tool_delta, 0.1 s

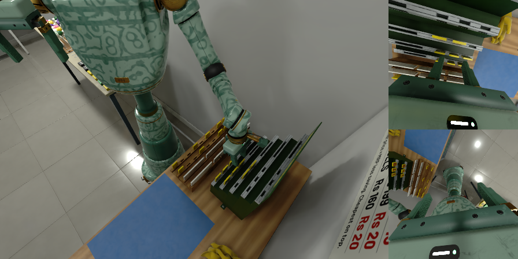R -388 244 399, 0 100 0, -100 0 3, 110. L 155 641 308, 18 97 -18, -70 0 -71, 43. Base. Camera 959, -3 82 57, 100 3 0

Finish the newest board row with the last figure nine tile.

R500500500500500500500 L462477476500499500500 B500500500
